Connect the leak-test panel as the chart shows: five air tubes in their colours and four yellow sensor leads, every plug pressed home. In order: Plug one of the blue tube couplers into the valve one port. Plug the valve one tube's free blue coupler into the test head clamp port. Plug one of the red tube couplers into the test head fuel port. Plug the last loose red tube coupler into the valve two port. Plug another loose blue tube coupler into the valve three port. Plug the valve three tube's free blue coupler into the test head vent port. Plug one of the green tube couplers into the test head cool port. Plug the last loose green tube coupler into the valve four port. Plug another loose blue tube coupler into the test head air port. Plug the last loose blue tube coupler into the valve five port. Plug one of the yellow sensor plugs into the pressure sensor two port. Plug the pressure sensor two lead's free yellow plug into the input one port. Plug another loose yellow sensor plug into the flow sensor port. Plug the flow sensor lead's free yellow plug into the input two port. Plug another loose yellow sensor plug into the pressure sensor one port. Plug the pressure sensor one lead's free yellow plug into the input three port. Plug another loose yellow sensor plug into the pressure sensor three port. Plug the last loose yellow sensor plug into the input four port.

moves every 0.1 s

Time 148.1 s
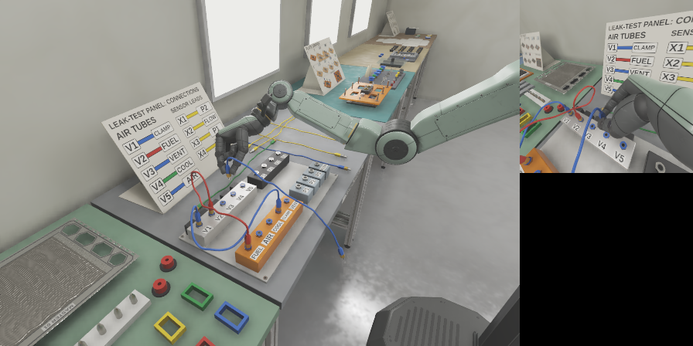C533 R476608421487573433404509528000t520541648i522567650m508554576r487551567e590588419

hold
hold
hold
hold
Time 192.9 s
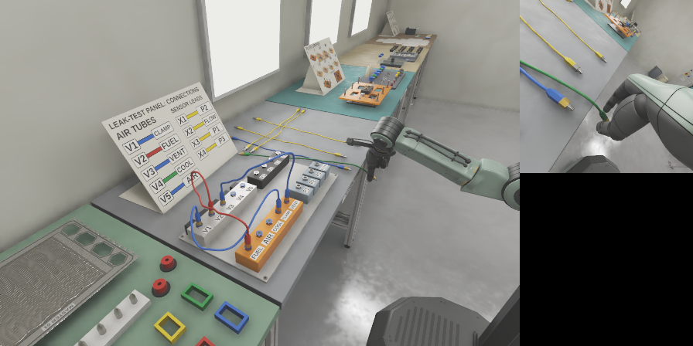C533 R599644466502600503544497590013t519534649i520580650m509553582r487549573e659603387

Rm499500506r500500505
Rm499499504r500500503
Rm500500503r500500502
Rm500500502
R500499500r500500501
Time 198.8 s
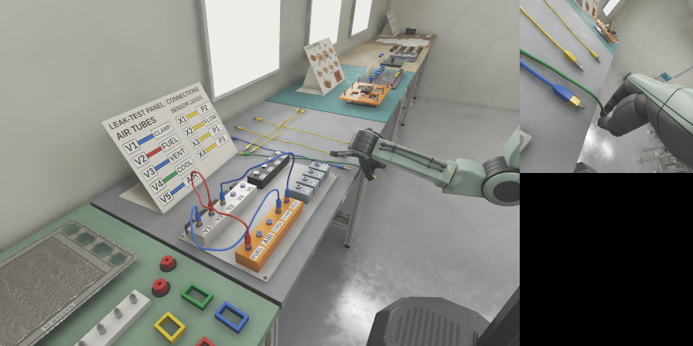C533 R599645466527596509550478584000t521544648i521570650m508554576r487552567e649603392

B473500500
B470500500
B476500500
hold
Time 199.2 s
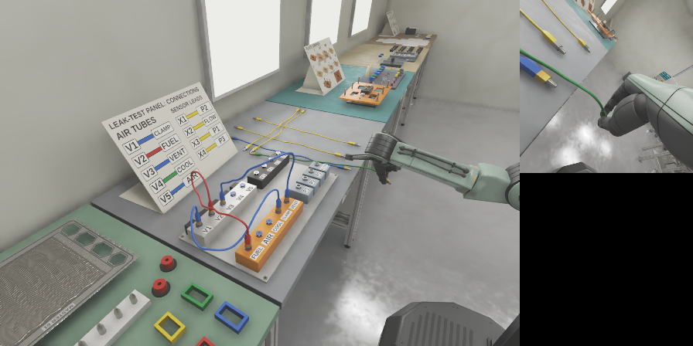C533 R609644459526596510550478584000t521544648i521570650m508554576r487552567e659603386

hold
B500500500
hold
hold
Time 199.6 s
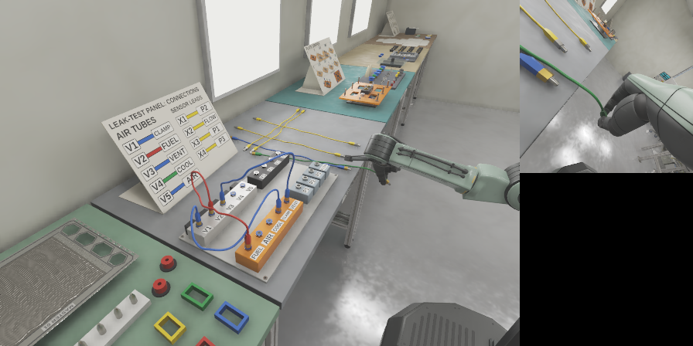C533 R609645459527596509550478584000t521544648i521570650m508554576r487552567e659603386

hold
hold
hold
R500500500t504526489
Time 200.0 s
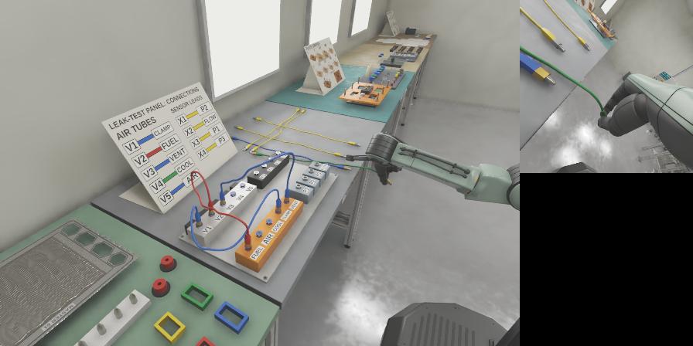C533 R610645459527596510550478584000t521544648i522570650m508554576r487552567e659603386

hold
hold
hold
hold
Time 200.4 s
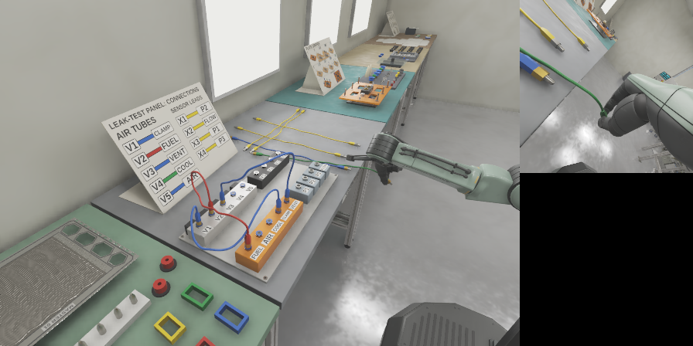C533 R610645459526596510550478584000t520544648i522570650m508554576r487552567e659603386

R501484503503500503500
R502467506506499506500
R503456508509499508500
R504451510510499509500
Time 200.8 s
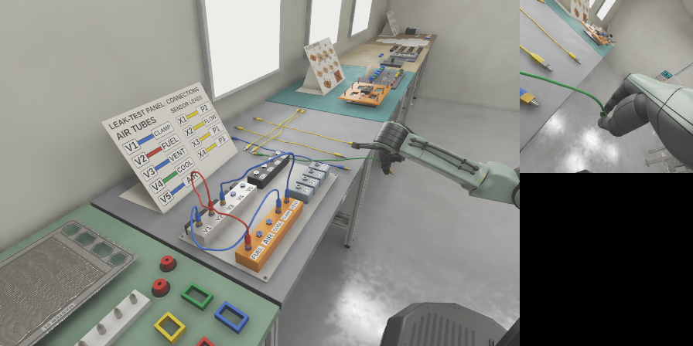C533 R610632462519597518551475582000t520544648i522570650m508554576r487552567e662603384

R503449510510499510500
R502448510510500509500
R503448510511501509500
R503449509511501509500
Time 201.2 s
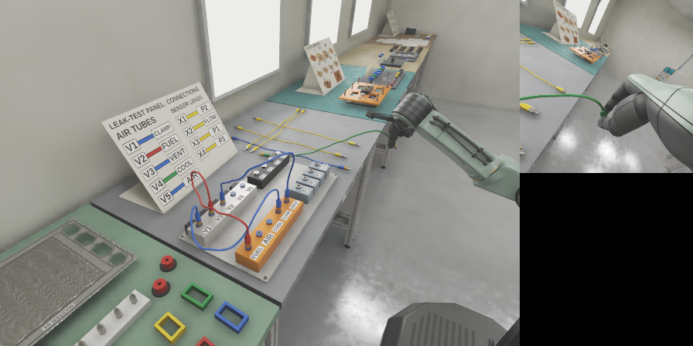C533 R611609466505594533555470578000t520544648i522570650m508554576r487552567e663603384

R504448505511503508500
R504448500512504507500
R503448495512506505500
R502448491512508504500
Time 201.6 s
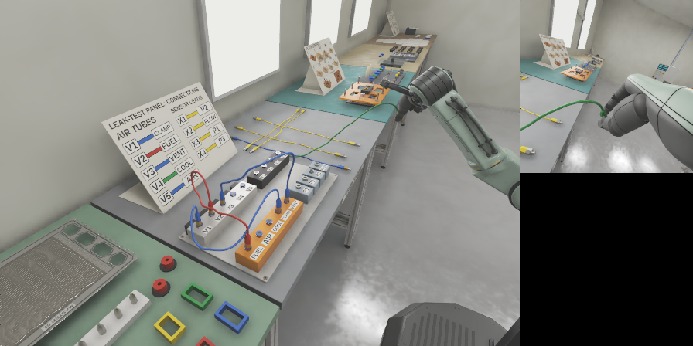C533 R612586467497587549562463569000t520544648i522570650m508554576r487552567e659603386

R502449489512509504500
R502449488512509503500
R502449489512510503500
R502449490512510503500
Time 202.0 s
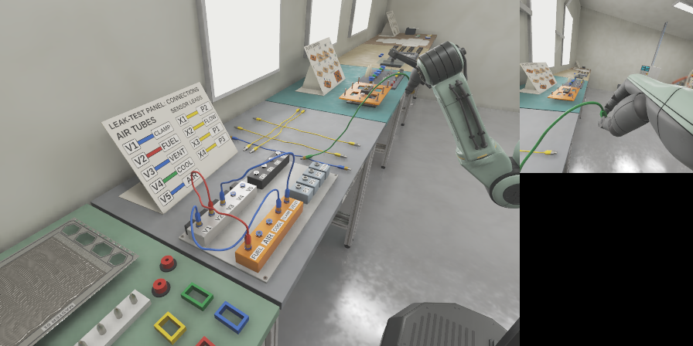C533 R614562463501577564573456552000t520544648i522570650m508554576r487552567e646600389

R501449490511510503500
R500448489512510503500
R498452485512509503500
R494461480512506504500
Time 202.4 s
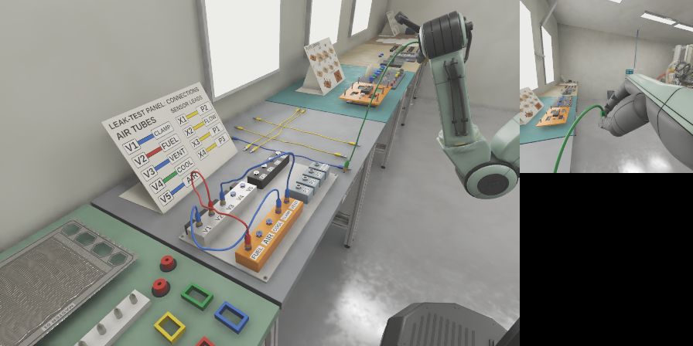C533 R614540458507565576581452533000t520544648i522570650m508554576r487552567e630594390

R485488473509498505500
R478515468505490505500
R476528466503486504500
R476532466502484504500
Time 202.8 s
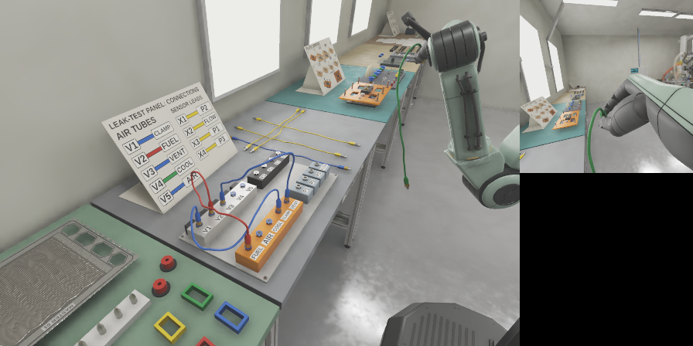C533 R606540447497558582582454536000t520544648i522570650m508554576r487552567e635597382

R475534467501484505500
R475534468500484505500
R475533467500484505500
R474532467500484505500
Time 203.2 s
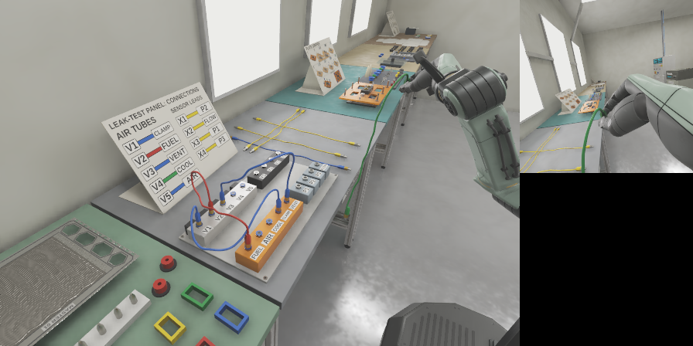C533 R593556430470554579573459555000t520544648i522570650m508554576r487552567e651601377

R474532468500484505500
R474533468499483505500
R474533468498483505500
R474532467498484504500
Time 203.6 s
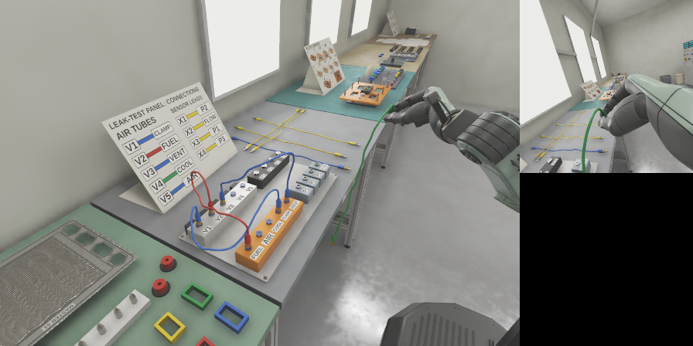C533 R580570416448550569561464571000t520544648i522570650m508554576r487552567e662603377

R473530466497485504500
R471527465495486504500
R470522464492488502500
R468518463490489501500
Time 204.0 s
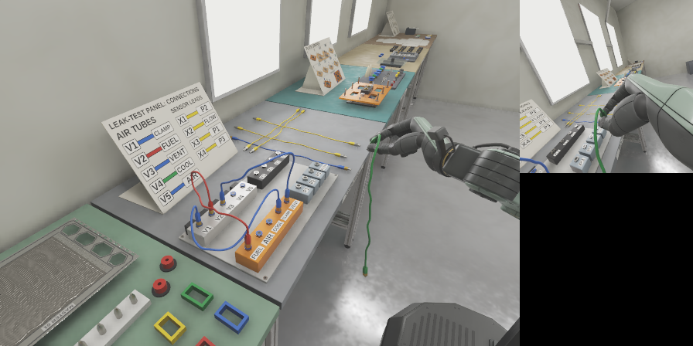C533 R568581402434550557549471582000t519544648i522570650m508554576r487552567e662603376

R466516462488490501500
R465514462488491501500
R465514462488492501500
R465515464488492501500
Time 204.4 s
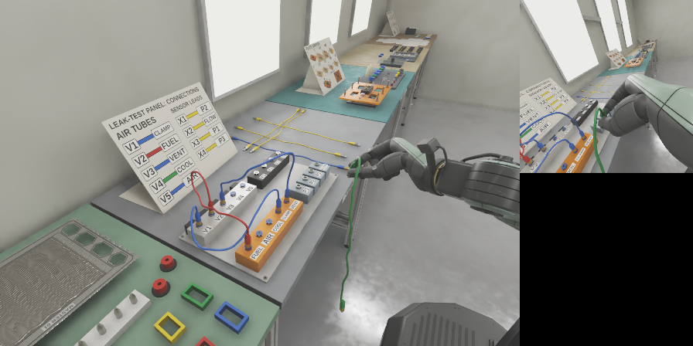C533 R553587386427556539538486591000t519544648i522570650m508554576r487552567e652601370

R462517471488495500500
R459520480489499499500
R456523493490504496500
R455525505490508494500
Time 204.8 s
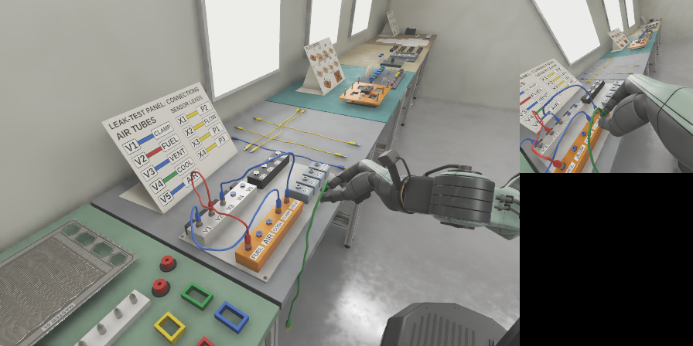C533 R533597375427562527537502593000t519544648i522570650m508554576r487552567e638597364

R457524510491510494500
R462522511492510495500
R473516509493508496500
R484509506495505498500
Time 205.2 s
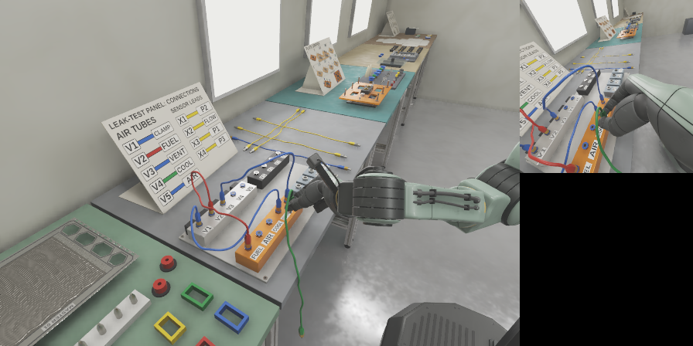C533 R517607380436570530551510586000t519544648i522570650m508554576r487552567e619588362

R493504503
R498501501499500499500t506525490i505473488
hold
hold
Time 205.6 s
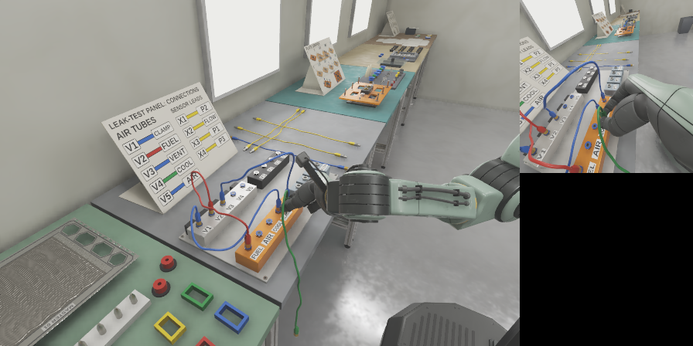C533 R515608380437572530552511585000t520544648i521569650m508554576r487552567e617587362

hold
hold
hold
hold
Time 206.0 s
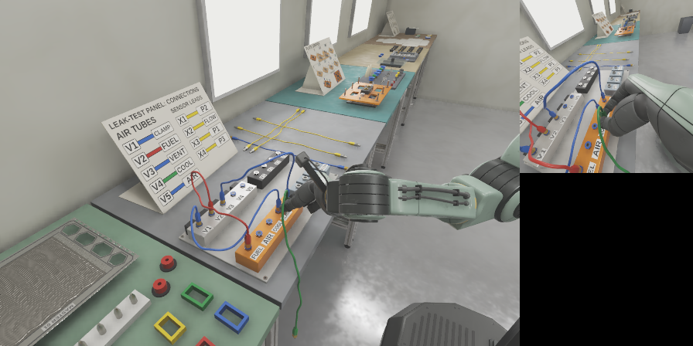C533 R515608381437572530552511585000t520544648i521569650m508554576r487552567e617587362

hold
hold
hold
hold
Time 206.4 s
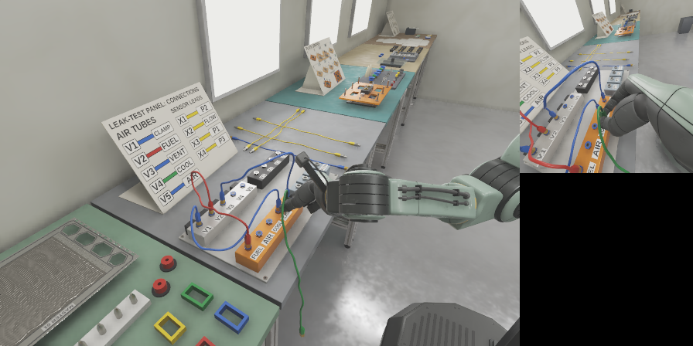C533 R515608381437572530552511585000t520544648i521569650m508554576r487552567e617587362

hold
hold
hold
hold
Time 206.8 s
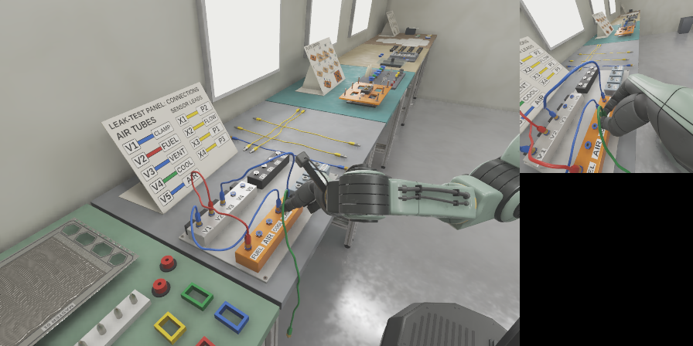C533 R515608381437572530552511585000t520544648i521569650m508554576r487552567e617587362

hold
R489503506503500499500
R478507512506500497500t504526490
R477511512506500497500
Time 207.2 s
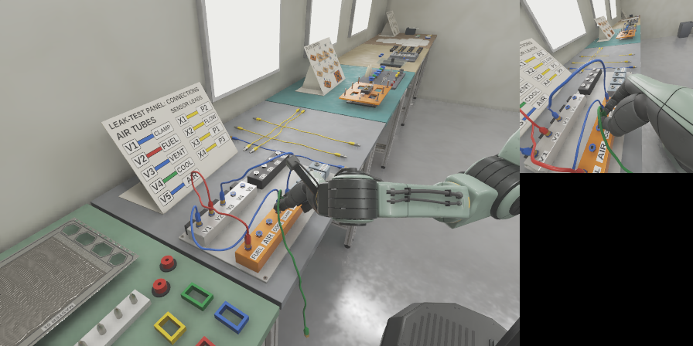C533 R512609383438572532552508585000t520544648i521569650m508554576r487552567e613584362

R482515509504500498500t502527489
R490516505502500499500
R497515502501499500500
R500509500
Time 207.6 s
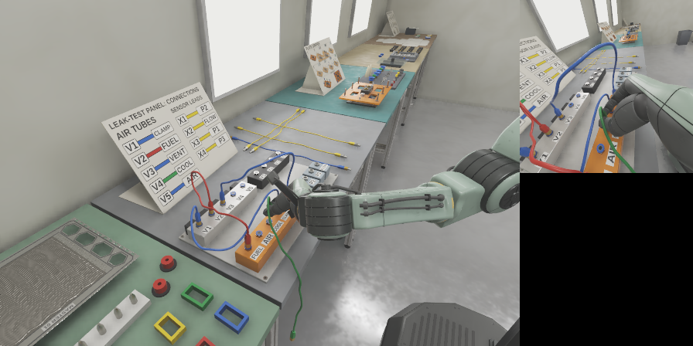C533 R505616386440571536552501585000t518544648i521569650m508554576r487552567e608581362

hold
hold
hold
hold
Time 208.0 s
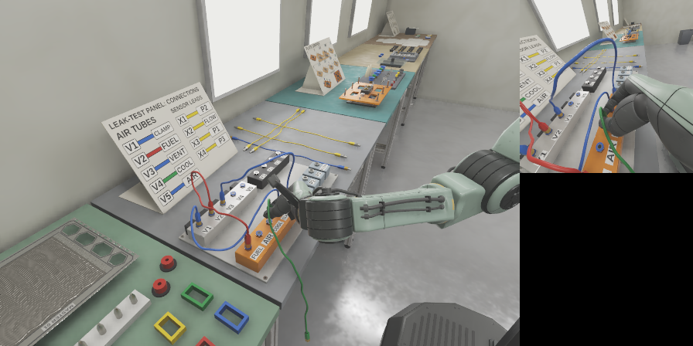C533 R505617386440571536552501585000t518544648i521569650m508554576r487552567e609581362

R501501501
R502501501
R501502501
R500504501
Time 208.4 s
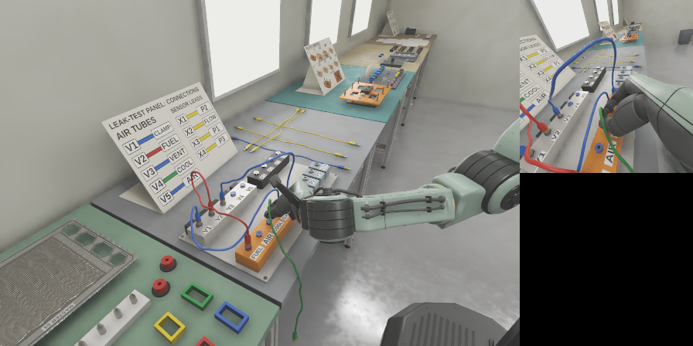C533 R506618386440571536552501585000t518544648i521569650m508554576r487552567e609581362

R500506501
R500506500
R500506500
R500500500
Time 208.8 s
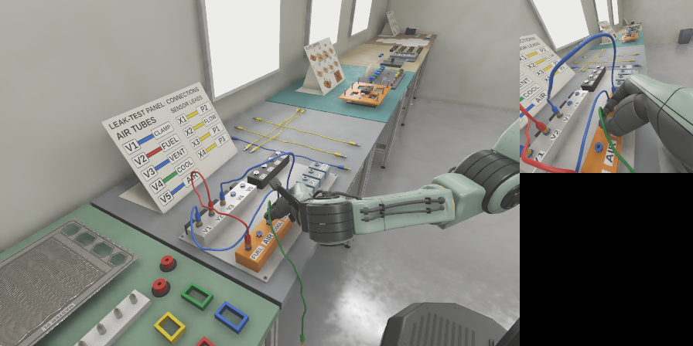C533 R506619387439571536552501585000t518544648i521569650m508554576r487552567e609581362

hold
hold
hold
hold
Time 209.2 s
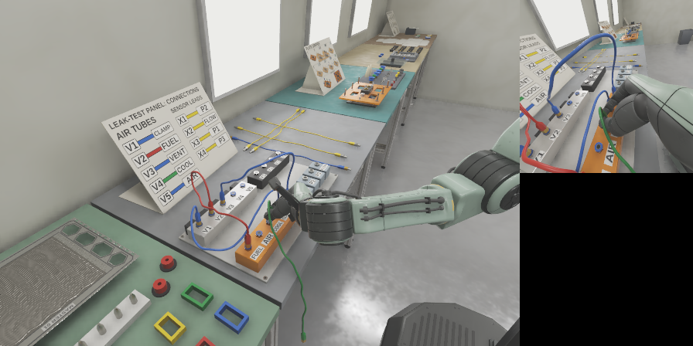C533 R506619387440571536552501585000t518544648i521569650m508554576r487552567e609581362

hold
R500499500
R500497500
hold
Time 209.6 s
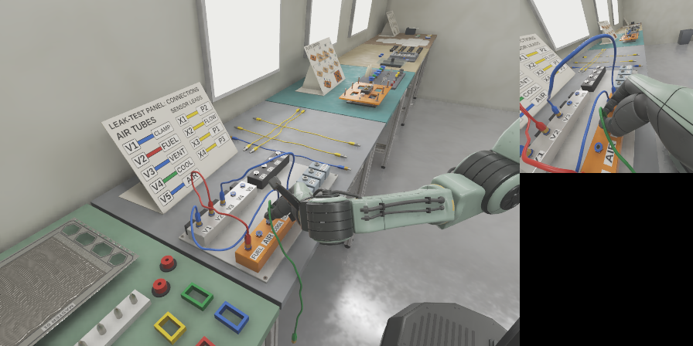C533 R506619387440571536552501585000t518544648i521569650m508554576r487552567e609581362

hold
hold
hold
R499500498508500499500
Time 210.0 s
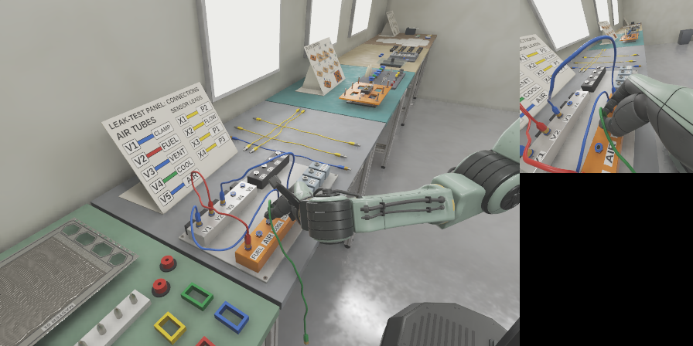C533 R506618387440571536552501585000t518544648i521569650m508554576r487552567e609581362

R499500497514500499500
R499500497510500500500
R500500499504500500500
hold
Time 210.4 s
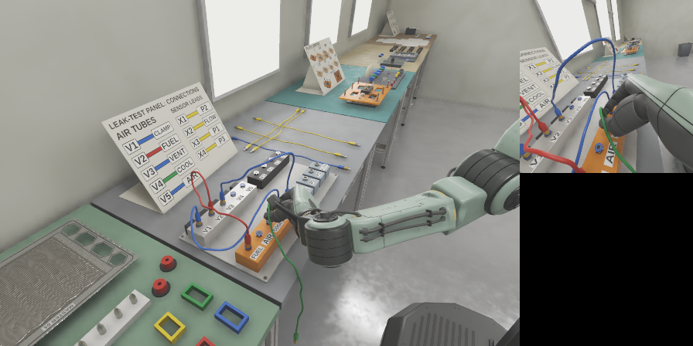C533 R505618386441566546552488585000t518544648i521569650m508554576r487552567e607579359

hold
R500500500
hold
hold
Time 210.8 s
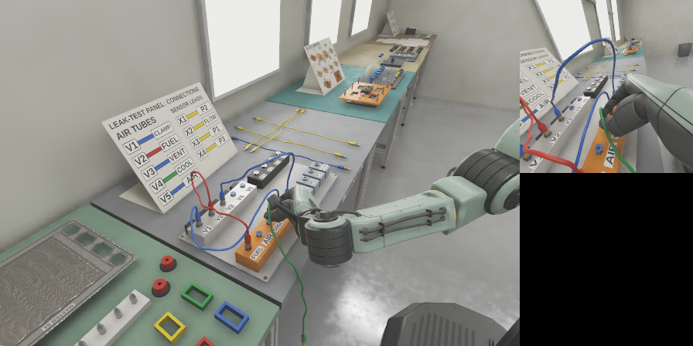C533 R505618386441566546552488585000t518544648i521569650m508554576r487552567e607579359

hold
R500501501
R500504501
R500505500
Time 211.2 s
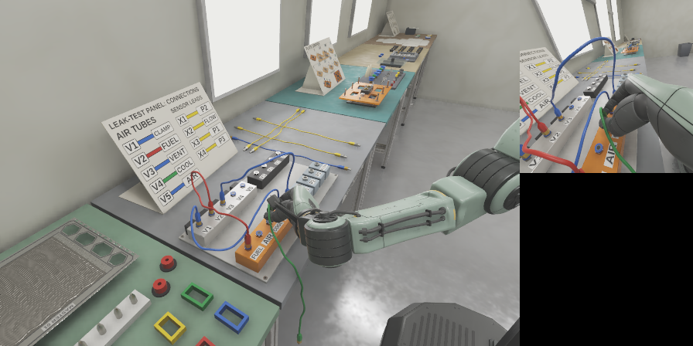C533 R505619386441566546552488585000t517544648i521569650m508554576r487552567e607579359

R500505500
R500507500
R500500500
hold
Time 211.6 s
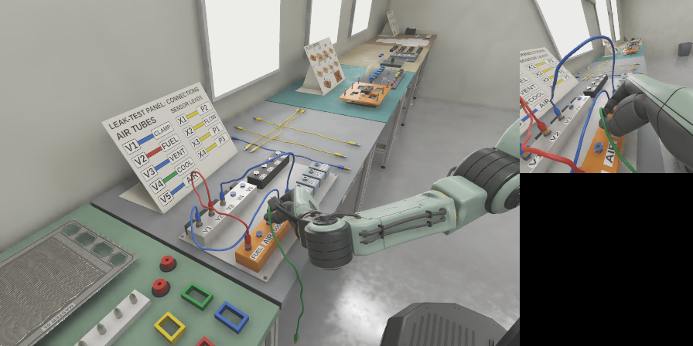C533 R506619386441566546552488585000t517544648i521569650m508554576r487552567e607579359

hold
hold
hold
hold
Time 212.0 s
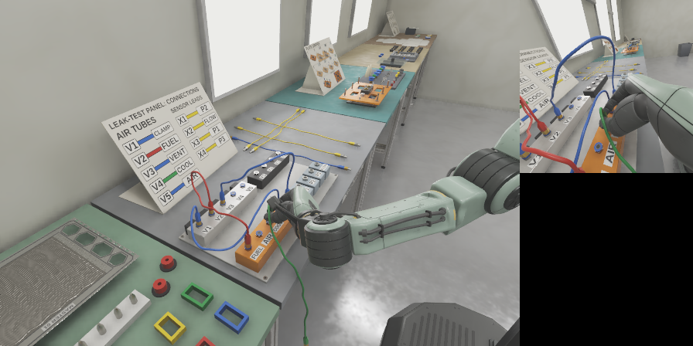C533 R505619386441566546552488585000t517544648i521569650m508554576r487552567e607579359

R500499500
R500498500
hold
hold
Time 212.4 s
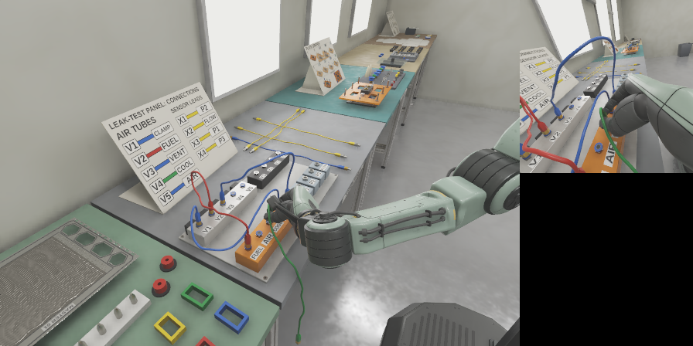C533 R505619386441566546552488585000t517544648i521569650m508554576r487552567e607579359

hold
hold
hold
hold
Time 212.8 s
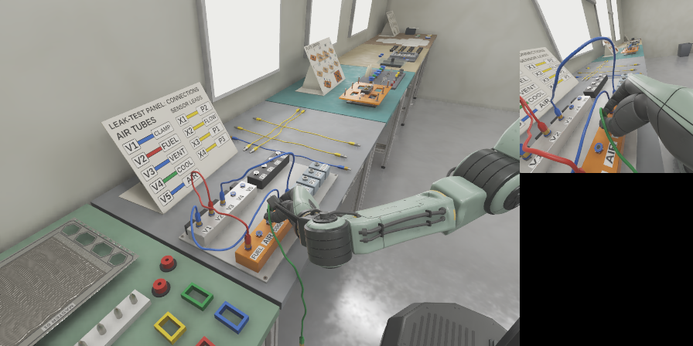C533 R505619386441566546552488585000t517544648i521569650m508554576r487552567e607579359

hold
hold
hold
hold
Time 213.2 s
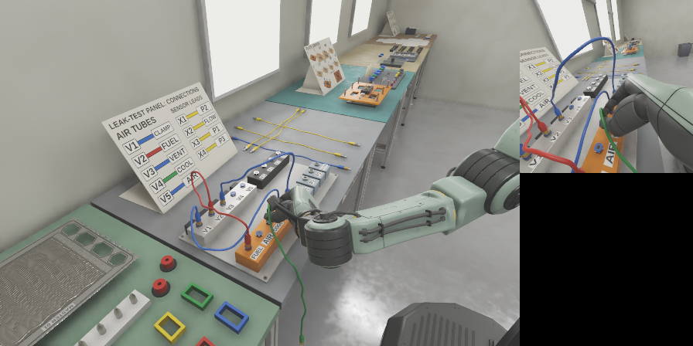C533 R505619386441566546552488585000t517544648i521569650m508554576r487552567e607579359

hold
hold
hold
hold
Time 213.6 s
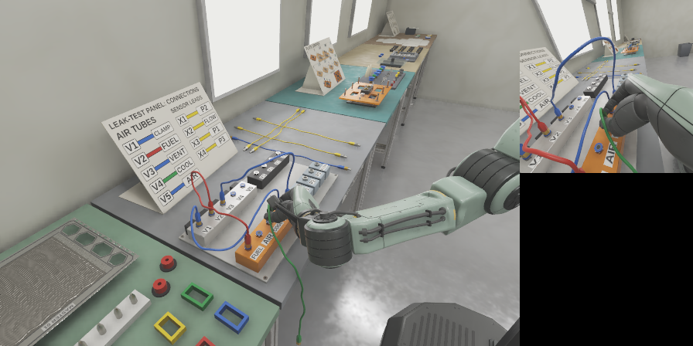C533 R505619386441566546552488585000t517544648i521569650m508554576r487552567e607579359

hold
hold
hold
hold
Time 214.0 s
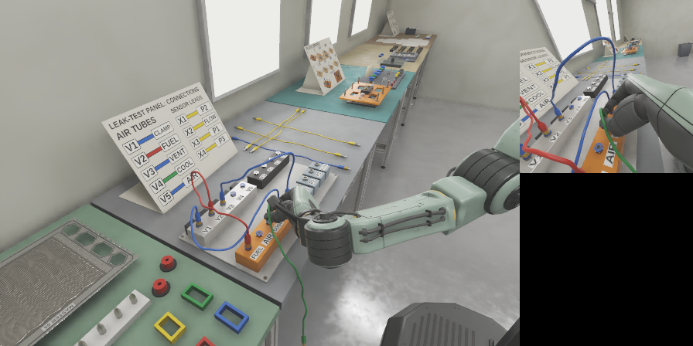C533 R505619386441566546552488585000t517544648i521569650m508554576r487552567e607579359

hold
hold
hold
hold
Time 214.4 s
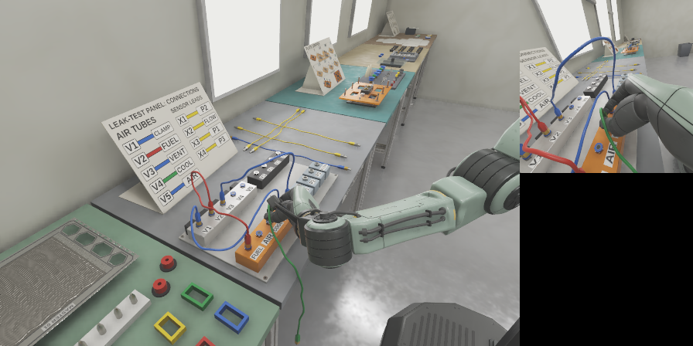C533 R505619386441566546552488585000t517544648i522569650m508554576r487552567e607579359

hold
hold
hold
hold
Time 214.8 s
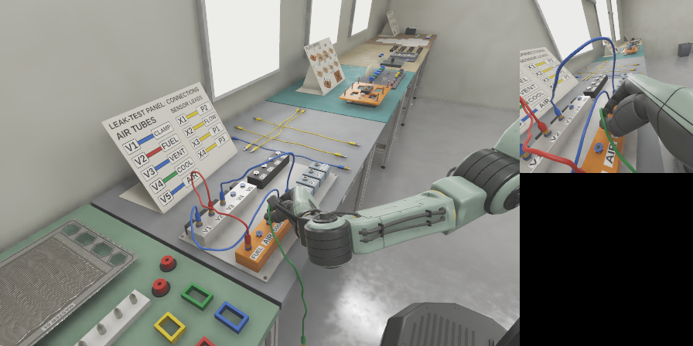C533 R505619386441566546552488585000t516544648i522569650m508554576r487552567e607579359

hold
hold
hold
hold
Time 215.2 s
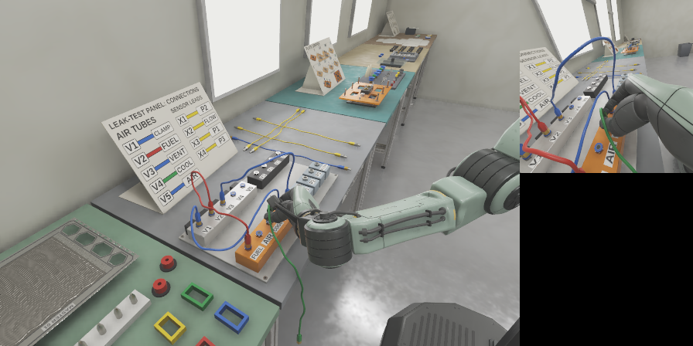C533 R505619386441566546552488585000t516544648i522569650m508554576r487552567e607579359

hold
hold
hold
hold
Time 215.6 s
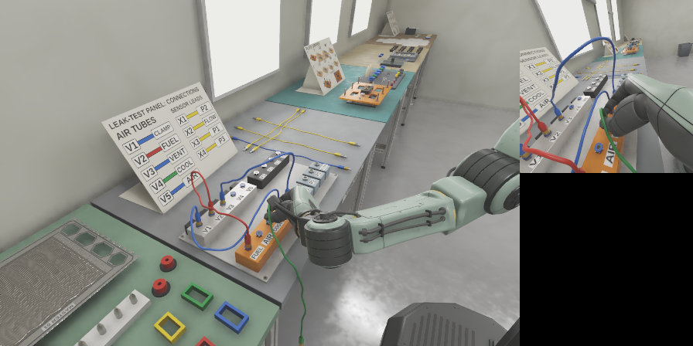C533 R505619386441566546552488585000t516544648i522569650m508554576r487552567e607579359

hold
hold
hold
hold
